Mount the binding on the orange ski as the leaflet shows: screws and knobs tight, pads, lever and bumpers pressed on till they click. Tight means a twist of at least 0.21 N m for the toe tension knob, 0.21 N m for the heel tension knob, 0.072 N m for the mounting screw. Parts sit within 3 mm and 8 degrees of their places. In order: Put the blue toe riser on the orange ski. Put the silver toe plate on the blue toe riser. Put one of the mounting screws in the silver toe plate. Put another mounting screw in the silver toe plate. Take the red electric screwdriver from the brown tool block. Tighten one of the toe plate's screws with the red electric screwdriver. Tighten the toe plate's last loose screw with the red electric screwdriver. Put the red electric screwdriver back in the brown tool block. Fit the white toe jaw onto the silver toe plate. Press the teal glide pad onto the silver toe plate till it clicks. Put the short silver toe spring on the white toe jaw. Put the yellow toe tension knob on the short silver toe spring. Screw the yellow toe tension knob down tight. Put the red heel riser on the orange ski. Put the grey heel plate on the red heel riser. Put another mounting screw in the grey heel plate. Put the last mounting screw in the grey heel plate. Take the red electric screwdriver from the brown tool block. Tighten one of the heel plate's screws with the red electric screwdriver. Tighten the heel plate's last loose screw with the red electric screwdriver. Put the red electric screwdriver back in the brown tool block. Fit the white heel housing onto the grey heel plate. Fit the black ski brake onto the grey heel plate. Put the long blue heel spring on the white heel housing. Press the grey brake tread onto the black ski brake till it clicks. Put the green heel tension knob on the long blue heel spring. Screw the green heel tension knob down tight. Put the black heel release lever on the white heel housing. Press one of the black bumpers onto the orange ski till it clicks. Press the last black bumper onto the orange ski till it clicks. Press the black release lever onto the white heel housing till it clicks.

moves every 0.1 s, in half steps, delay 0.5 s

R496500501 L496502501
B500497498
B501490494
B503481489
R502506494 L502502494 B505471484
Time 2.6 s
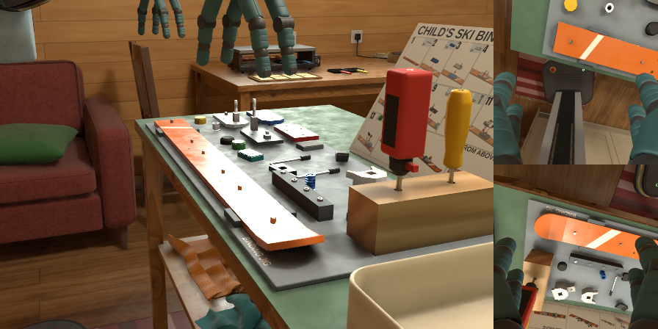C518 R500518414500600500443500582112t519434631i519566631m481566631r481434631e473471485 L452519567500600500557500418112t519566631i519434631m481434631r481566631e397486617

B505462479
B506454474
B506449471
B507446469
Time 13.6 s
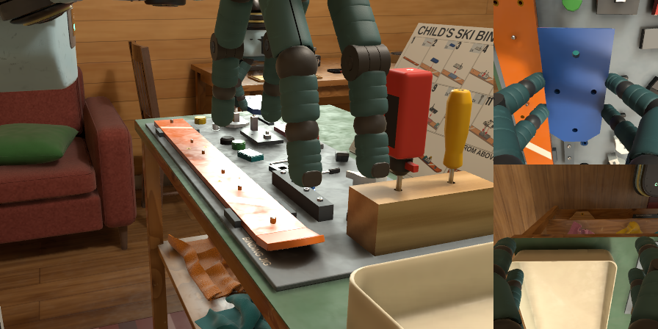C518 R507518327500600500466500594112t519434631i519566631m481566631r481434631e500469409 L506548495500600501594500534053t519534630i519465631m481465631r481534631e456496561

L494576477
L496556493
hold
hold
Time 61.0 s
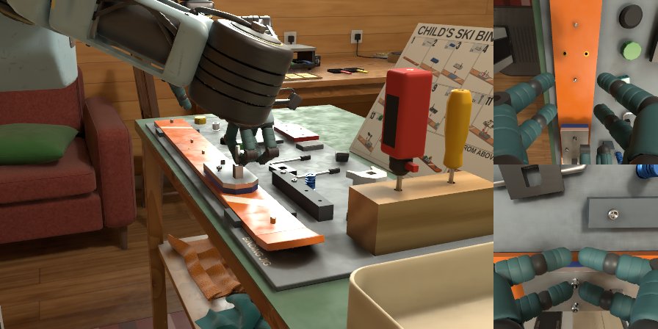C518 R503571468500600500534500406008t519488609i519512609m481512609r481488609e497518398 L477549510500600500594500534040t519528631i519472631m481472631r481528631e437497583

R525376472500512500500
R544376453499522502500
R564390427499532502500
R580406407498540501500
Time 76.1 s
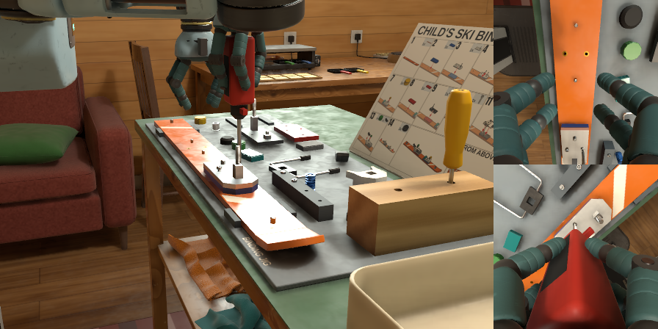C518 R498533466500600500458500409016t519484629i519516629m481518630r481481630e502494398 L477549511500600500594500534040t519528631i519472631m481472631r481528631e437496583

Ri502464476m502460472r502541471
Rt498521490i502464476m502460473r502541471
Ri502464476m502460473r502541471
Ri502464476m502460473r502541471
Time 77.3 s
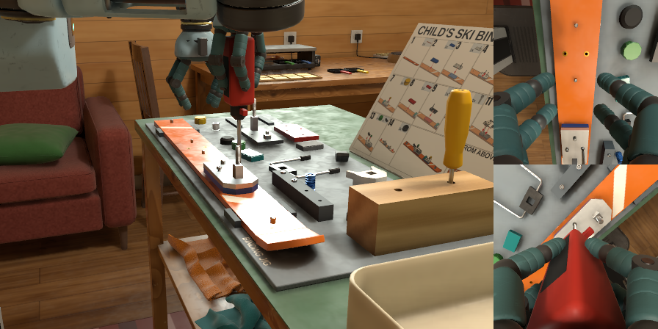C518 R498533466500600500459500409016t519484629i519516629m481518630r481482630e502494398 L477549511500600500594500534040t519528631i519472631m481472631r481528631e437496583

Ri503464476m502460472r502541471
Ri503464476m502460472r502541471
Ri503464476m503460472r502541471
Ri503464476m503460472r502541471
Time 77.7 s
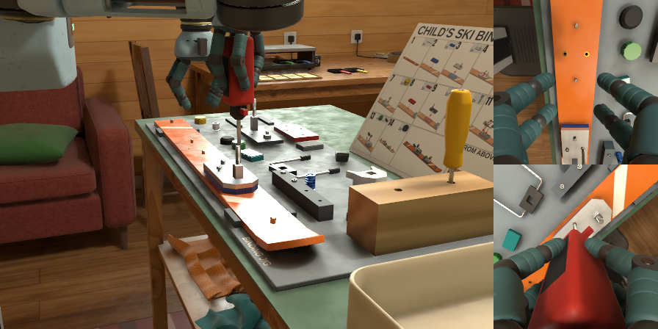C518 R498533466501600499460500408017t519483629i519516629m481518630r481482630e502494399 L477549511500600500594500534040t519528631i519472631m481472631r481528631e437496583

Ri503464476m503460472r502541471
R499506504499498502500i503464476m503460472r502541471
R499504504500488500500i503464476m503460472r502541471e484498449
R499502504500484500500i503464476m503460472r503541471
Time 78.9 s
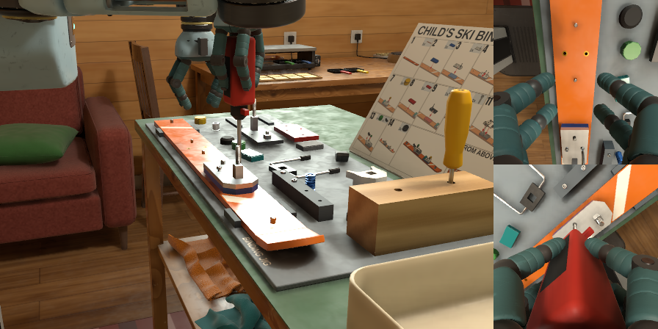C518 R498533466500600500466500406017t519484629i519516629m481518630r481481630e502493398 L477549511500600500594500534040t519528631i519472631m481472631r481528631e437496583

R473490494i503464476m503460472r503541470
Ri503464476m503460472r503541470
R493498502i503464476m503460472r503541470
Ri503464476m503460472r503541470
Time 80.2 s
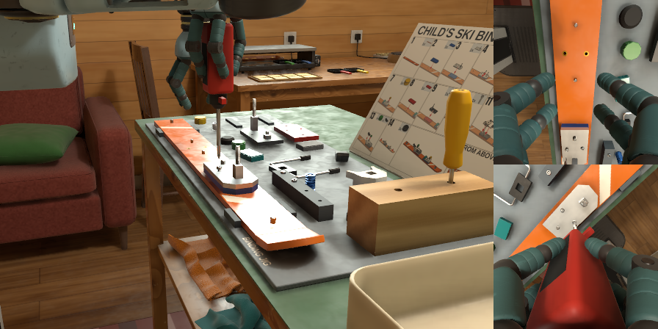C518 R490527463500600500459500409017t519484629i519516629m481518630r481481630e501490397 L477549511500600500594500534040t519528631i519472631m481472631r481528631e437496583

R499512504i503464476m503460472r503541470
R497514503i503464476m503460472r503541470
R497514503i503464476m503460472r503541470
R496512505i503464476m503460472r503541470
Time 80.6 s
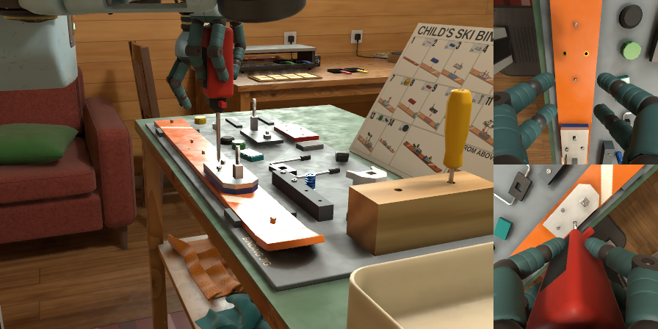C518 R490529463500600500459500409017t519484629i519516629m481518630r481481630e501491397 L477549511500600500594500534040t519528631i519472631m481472631r481528631e437496583

Ri503464476m503460472r503541470
R498510506500500500500i503464476m503460472r503541470
Ri503464476m503460472r503541470
Ri503464476m503460472r503541470
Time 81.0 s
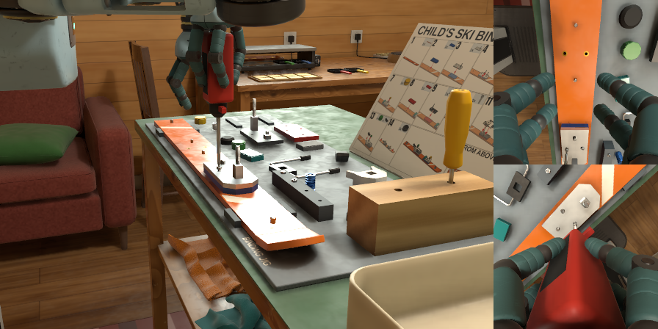C518 R490531463500600500459500409017t519484629i519516629m481518630r481481630e501492396 L477549511500600500594500534040t519528631i519472631m481472631r481528631e437496583

Ri503464476m503461472r503541470
Ri503465477m503461473r503541471
Ri503465477m503461473r503541471
Ri503465477m503461473r503541471
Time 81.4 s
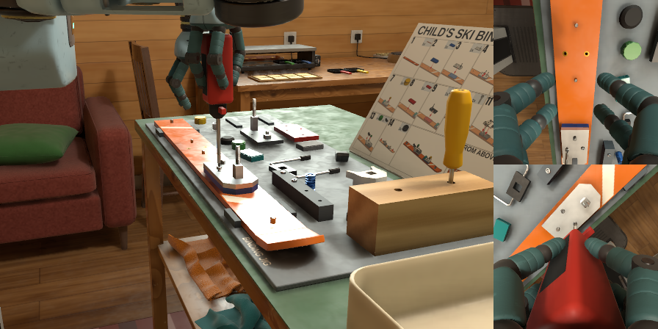C518 R490532463500600501459501409016t519484629i519516629m481518630r481481630e501493396 L477549511500600500594500534040t519528631i519472631m481472631r481528631e437496583

Ri503465477m503461473r503541471
Ri503464477m503461473r503541471
Ri503465477m503461473r503541471
Ri503465477m503461473r503541471
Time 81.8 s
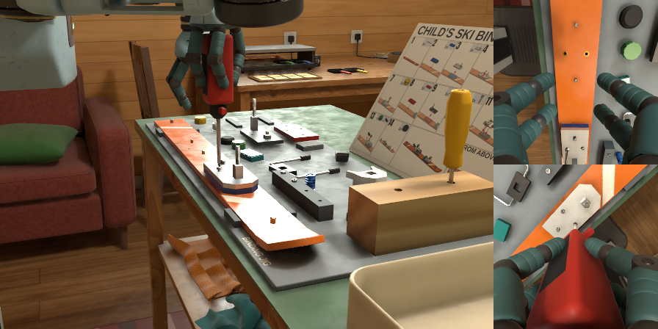C518 R490532463500600501459501409016t519483629i519516629m481518629r481481630e501493396 L477549511500600500594500534040t519528631i519472631m481472631r481528631e437496583

R497508503i503465477m503461473r503541470
Ri503465477m503461473r503541470
R499508504i503465477m503461473r503541470
R499508504i503464477m503461473r503541470
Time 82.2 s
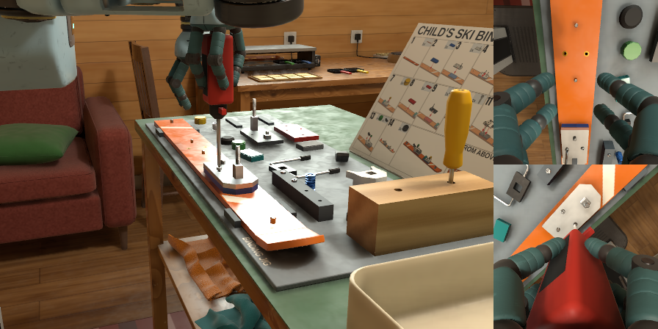C518 R490532463500600501459501409016t519483629i519516629m481518629r481481630e501493396 L477549511500600500594500534040t519528631i519472631m481472631r481528631e437496583

Ri504464477m503461473r503541470
Rt498521491i504465477m503461473r503541470
Ri504465477m503461473r503541470
Ri504465477m503461473r503541470
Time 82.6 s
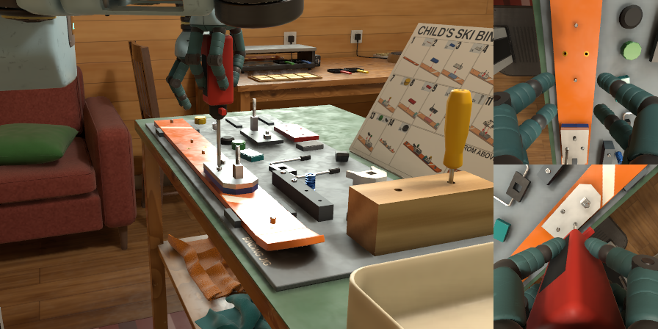C518 R490532463500600501459501409016t519484629i519516629m481518629r481481630e501493396 L477549511500600500594500534040t519528631i519472631m481472631r481528631e437496583

Ri504465477m503461473r503541470
R497508503i504465477m503461473r503541470
Ri504465477m503461473r503541470
Ri504465477m503461473r503541470
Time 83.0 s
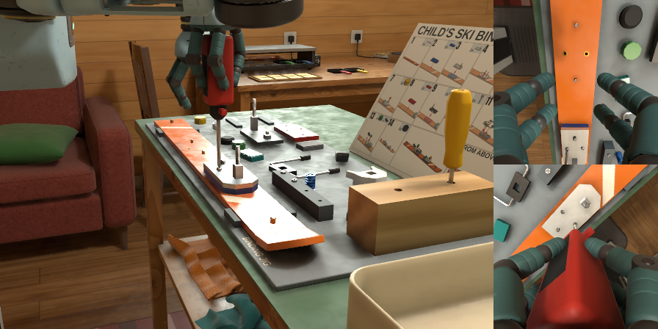C518 R490532463500600501459501409017t519483629i519516629m481518629r481481630e501493396 L477549511500600500594500534040t519528631i519472631m481472631r481528631e437496583

R499508504i504465477m503461473r503541470
Ri504465477m503461473r503541470
R498508506i504465477m503461473r503541470
Ri504465477m503461473r503541470
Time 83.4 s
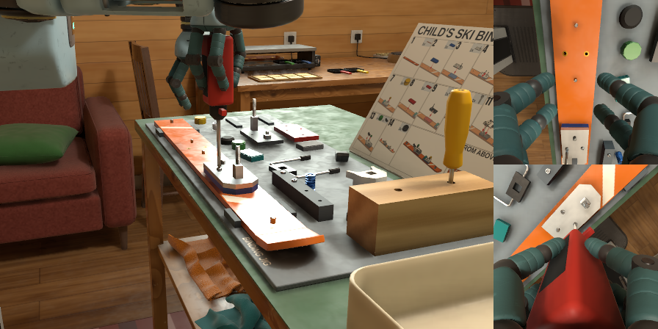C518 R490532463500600501459501409017t519483629i519516629m481518629r481481630e501493396 L477549511500600500594500534040t519528631i519472631m481472631r481528631e437496583

Ri504465477m504461473r503541470
R499508504i504465477m504461473r503541470
Ri504465477m504461473r503541470
Ri504465477m504461473r503541470
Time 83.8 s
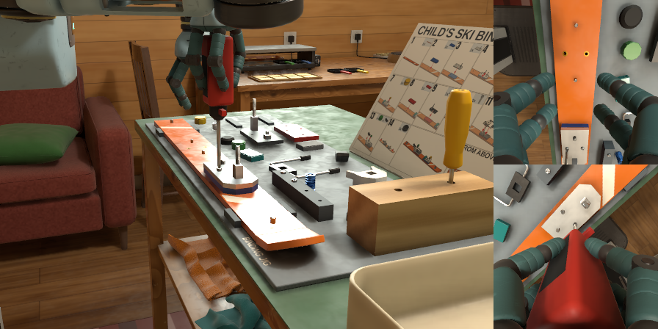C518 R490532463500600501459501409017t519483629i519516629m481518629r481481630e501493396 L477549511500600500594500534040t519528631i519472631m481472631r481528631e437496583

Ri504465477m504461473r503541470
Ri504465477m504461473r503541470
R496508505i504465477m504461473r503541470
Ri504465477m504461473r503541470
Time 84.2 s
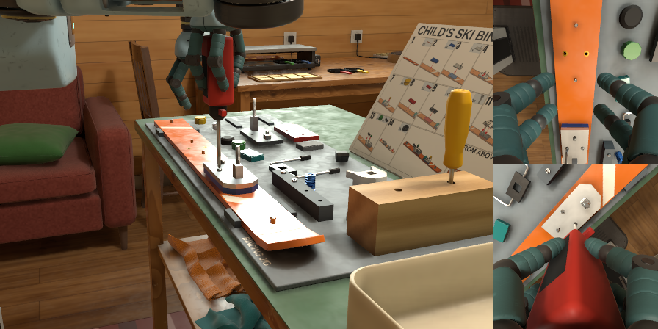C518 R490532463500600501459501409017t519483629i519516629m481518629r481481630e501493396 L477549511500600500594500534040t519528631i519472631m481472631r481528631e437496583

Ri504465477m504461473r503541470
R499508504i504465477m504461473r503541470
Ri504465477m504461473r504541470
R499508504i504465477m504461473r504541470
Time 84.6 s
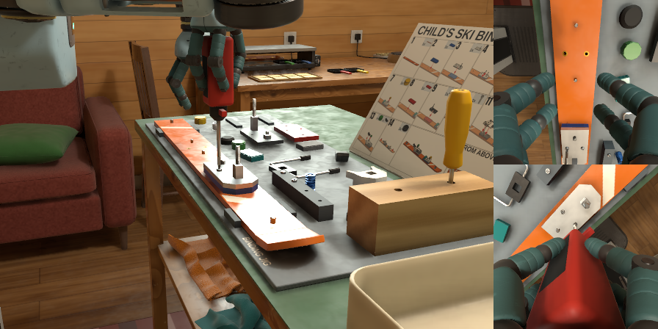C518 R490532463500600501459501409017t519483629i519516629m481518629r481481630e501493396 L477549511500600500594500534040t519528631i519472631m481472631r481528631e437496583

Ri504465477m504461473r504541470
Ri504465477m504461473r504541470
Ri504465477m504461473r504541470
Ri504465477m504461473r504541470
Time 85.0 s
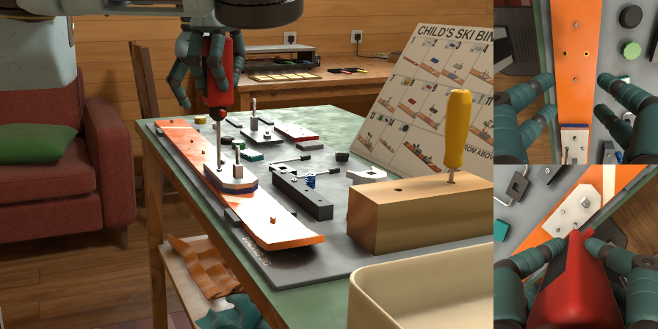C518 R490533463500600501459501409017t519483629i519516629m481518629r481481630e501493396 L477549511500600500594500534040t519528631i519472631m481472631r481528631e437496583

Ri504465477m504461473r504541470
Ri504465477m504461473r504541470
Ri504465477m504461473r504541470
Ri504465477m504461472r504541469
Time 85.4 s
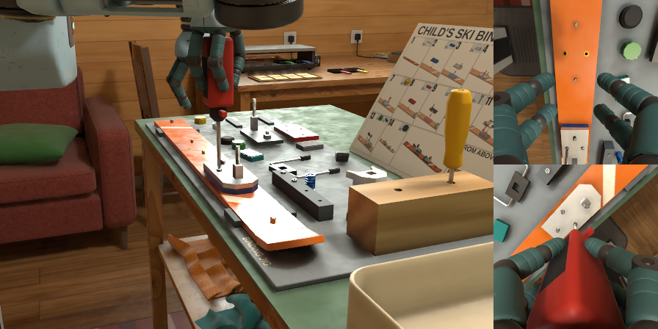C518 R490533463500600501459501409017t519483629i519516629m481518629r481481630e501493396 L477549511500600500594500534040t519528631i519472631m481472631r481528631e437496583

Ri504465477m504460472r504541469
Ri504465478m504460473r504541470
Ri504465478m504460473r504541470
Ri504465478m504460473r504541470
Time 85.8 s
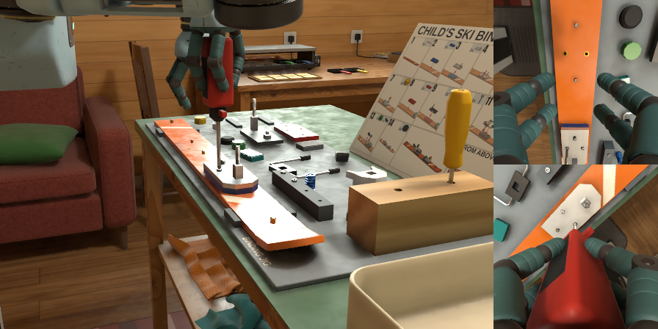C518 R489533463500600501460501409017t519483629i519516629m481518629r481481630e501493396 L477549511500600500594500534040t519528631i519472631m481472631r481528631e437496583

R499506504500500500500i504465477m504460472r504541469 L508508502500498500500t500502500i500498500m500498500r500502500
R499504504500490500500i504465477m504460472r504541469 L523516501500494500500
R499502504499486502500i504465478m504460473r504541470 L549530498500486500500r500502500
Ri504465478m504460473r504541470 L575544494498478499500
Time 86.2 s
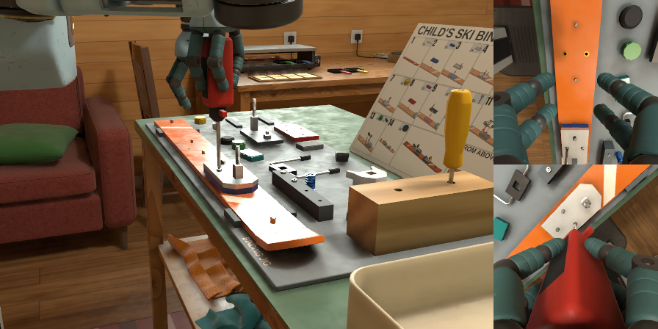C518 R489533463501600500461501408017t519483629i519516629m481518629r481482630e501493396 L477549511500600500594500534040t519528631i519472631m481472631r481528631e437496583

R499496504i504465478m504461473r504541470 L595554489498472499500
R499486504i504465477m504461473r504541470 L606560488499470498500
R499464502i504465477m504461473r504541470 L598556488501472498500
R502438499i504465477m504460473r504541470e480470448 L578546492501478498500
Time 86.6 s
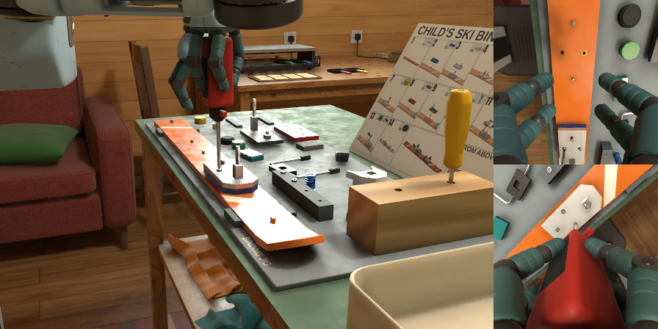C518 R490533463501600500464501407017t519483629i519516629m481518629r481481630e501493396 L480551510500600500593500537043t519530631i519470631m481471631r481529631e439497581

R519420487i504465477m504461473r504541470e473456431 L552532495501484496500
R543412467500502500500i504465477m504461473r504541470e462454411
R574426443500504500500i504465477m504461473r504541470e448460390
R599452423i504465477m504461473r504541470e439484377 L504504501499498498500
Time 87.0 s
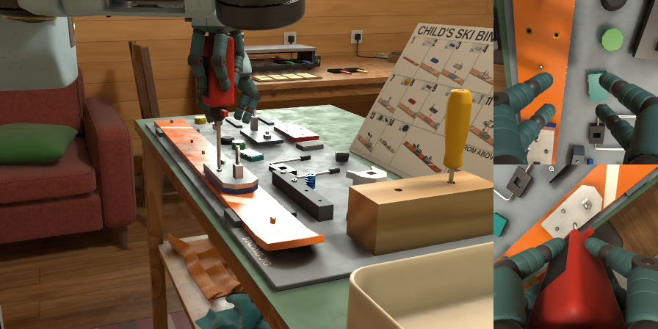C518 R490531463500600500466500406017t519483629i519516629m481518629r481481630e501493396 L496559508499600500587501550044t519530631i519470631m481470631r481530631e447501573

R613480409500506500500i504465477m504461473r504541470e435504378
R622496401500506500500i504465477m504461473r504541470
R625506398i504465477m504461473r504541470
R626508396499506498500i504465477m504461473r504541470
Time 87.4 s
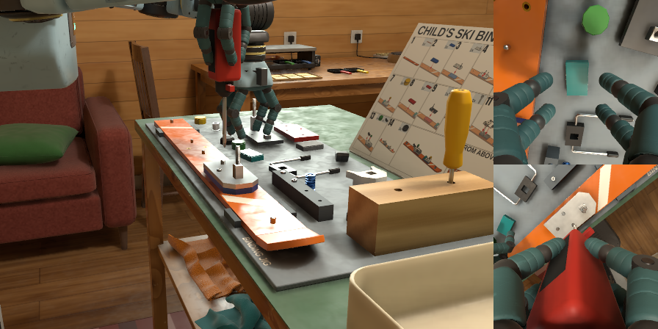C518 R494520460500600500466500406017t519483629i519516629m481518629r481481630e500486394 L502563507499600500583500556044t519530631i519470631m481470631r481530631e450502570

R626510396499506498500i504465477m504461473r504541470
R626510394499506498500i504465477m504461473r504541470
R626510396499506498500i504465477m504461473r504541470
R621510399499506498500i504465477m504461473r504541470
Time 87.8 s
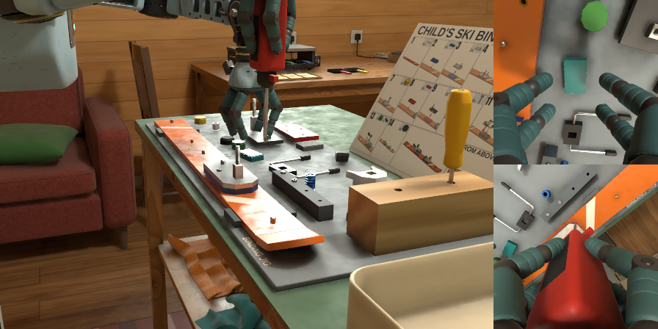C518 R514517444499600501463501407017t519483629i519516629m481518629r481481630e493484380 L503563507500600500583500556044t519530631i519470631m481470631r481530631e450502569

R607510409497506497500i504465477m504461473r504541470
R585508428i504465477m504461473r504541470
R557506450497504497500i504465477m504461473r504541470
R532504472i504465477m504461473r504541470
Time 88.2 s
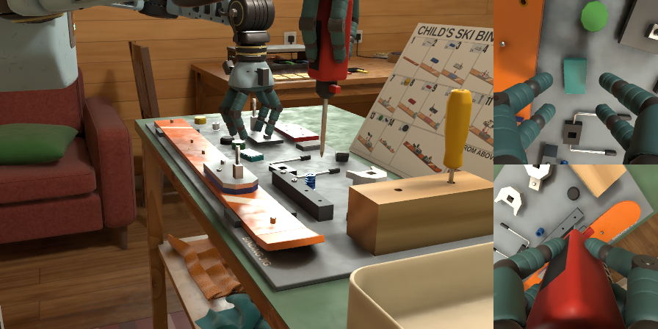C518 R534518427499600502461501408017t519483629i519516629m481518629r481481630e489487375 L503563507500600500583500556044t519530631i519470631m481470631r481530631e450502569

Ri504465477m504461473r504541470
R502500499i504465477m504461473r504541470
Ri504465477m504461473r504541470
Ri504465477m504461473r504541470
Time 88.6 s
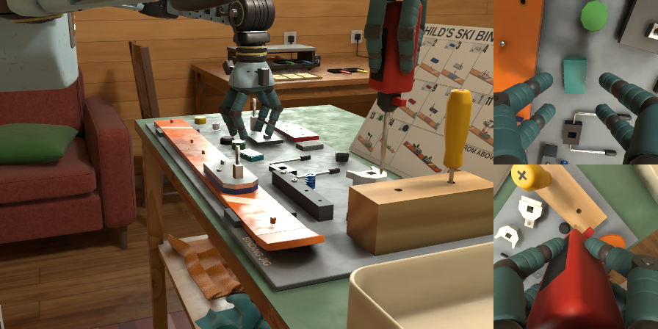C518 R548519415499600501458501409017t519483629i519516629m481518629r481481630e489487375 L503563507500600500583500556044t519530631i519470631m481470631r481530631e450502570

Ri504465477m504461473r504541470
R496504505i504465477m504461473r504541470
R496512505i504465477m504461473r504541470
R496520505i504465477m504461473r504541470
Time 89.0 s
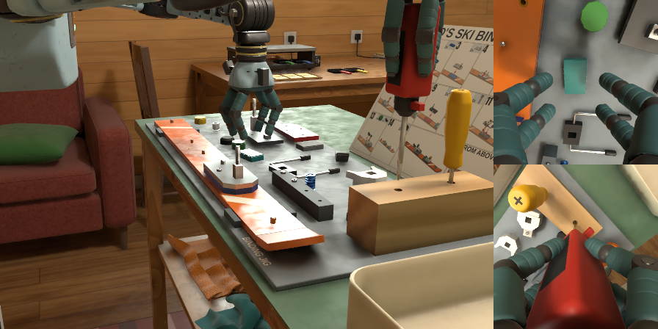C518 R551520413500600501458501409017t519483629i519516629m481518629r481481630e490487375 L503563507500600500583500556044t519530631i519470631m481470631r481530631e450502570

R496526505500498500500i504465477m504461473r504541470
R495524503i504465477m504461473r504541470
Ri504465477m504461473r504541470
Ri504465477m504461473r504541470
Ri504465477m504461473r504541470
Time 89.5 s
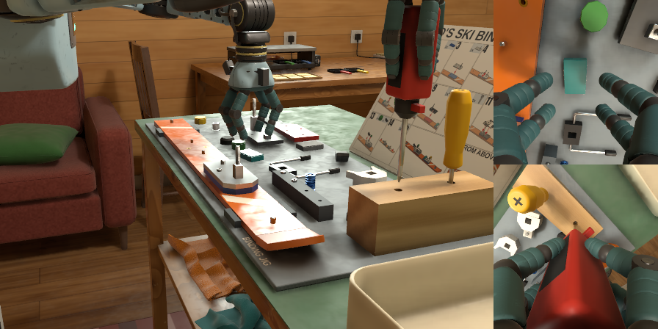C518 R551521413500600500457501409017t519483629i519516629m481518629r481481630e490487375 L503563507500600500583500556044t519530631i519470631m481470631r481530631e450502570

Ri504465477m504461473r504541470
Ri504465477m504461473r504541470
Ri504465477m504461473r504541470
Ri505465477m504461473r504541470
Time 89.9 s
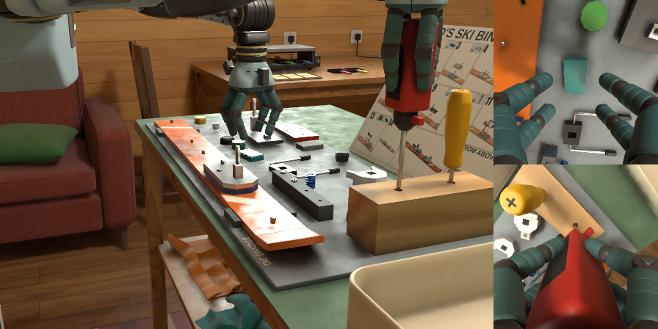C518 R551524413500600500458500409017t519483629i519516629m481518629r481481630e489489374 L503563507500600500583500556044t519530631i519470631m481470631r481530631e450502570

Ri505465477m504461473r504541469
R494498505i505465477m504461473r504541469
Ri505465477m504461473r504541470
Ri505465477m504461473r504541470
Ri505465477m504461473r504541470
Ri505465477m504461473r504541470
Ri505465477m504461473r504541470
Ri505465477m504461473r504541470
R495500503i505465477m504461473r504541470
R495514503i505465477m504461473r504541470
R497530503t498522490i505465477m504461473r504541470
R497546503i505465477m504461473r504541470
R497554503i505465477m504461473r504541469
R495554503i505465477m504461473r504541469
R494548505i505465477m504461473r504541469
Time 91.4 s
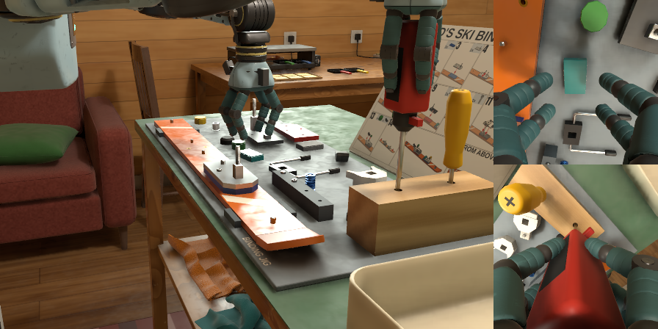C518 R550525413500600500458501409017t519483629i519516629m481518629r481481630e489489374 L503563507500600500583500556044t519530631i519470631m481470631r481530631e450502570

R495538503i505465477m504461473r504541470
R497528503i505465477m504461473r504541470e491504487
Ri505465477m504461473r504541470
R496508505i505465477m504461473r504541470
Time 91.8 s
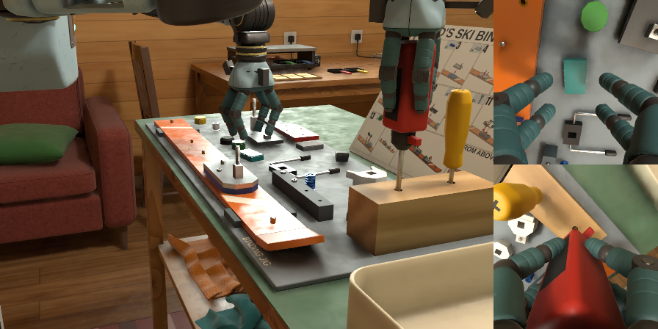C518 R551532413500600500458500409017t519483629i519516629m481518629r481481630e489491373 L503563507500600500583500556044t519530631i519470631m481470631r481530631e450502570

R494502505i505465477m505461473r504541470
Ri505465477m505461473r504541470
Ri505465477m505461473r504541470
Ri505465477m505461473r504541470
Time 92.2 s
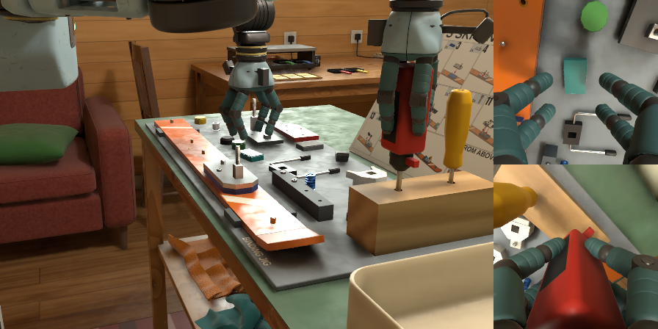C518 R551538413500600500458501409017t519483629i519516629m481518629r481481630e488492372 L503563507500600500583500556044t519530631i519470631m481470631r481530631e450502570

R497500503t499516493i502472484m502468482r502534479
Rt499506498i502490496m502488496r502513495
Rt500499500i500501500m500501500r500499500
Rt500497500i500503500m500503500r500497500
Rt500495500i500504500m500505500r500495500
Rt499488501i500512501m500511501r500489501
Rt499486501i500514501m500513501r500488501
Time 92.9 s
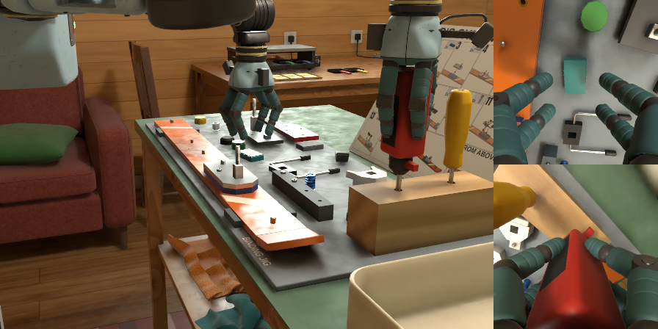C518 R551539413500600500458501409017t519483629i519516629m481518629r481481630e488492372 L503563507500600500583500556044t519530631i519470631m481470631r481530631e450502569

Rt499490501i500511501m500509501r500492501
Rt500497501i500505501m500503501r500497501
hold
Rm500499500r500501500
hold
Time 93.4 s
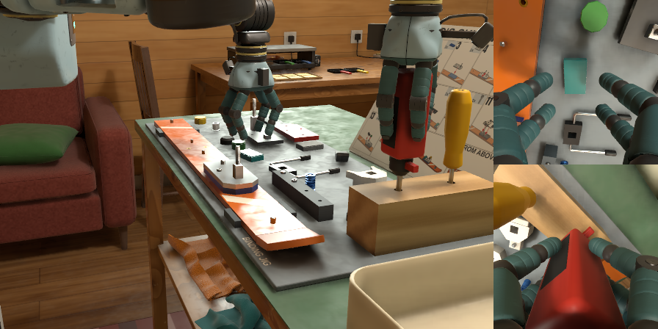C518 R551538413501600500458501409033t519475630i519524630m481526630r481474630e488492372 L503563507500600500583500556044t519530631i519470631m481470631r481530631e450502569

hold
hold
R497496503
R495472503
